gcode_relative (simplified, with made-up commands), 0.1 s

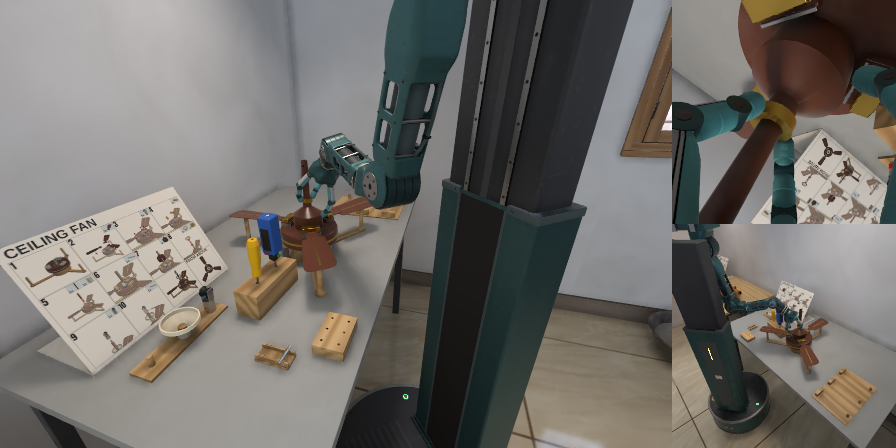R 135 -492 916, 32 -41 -86, 54 82 -19, 65, tips 0 -26 152, 56 33 152, -27 15 155. Base. Camera 371 418 1249, -30 -86 -41, -94 34 -3

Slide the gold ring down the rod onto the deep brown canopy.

G91 G1 X0.5 Y0.0 Z-1.2 A0.0 B0.0 C0.0 S49.8
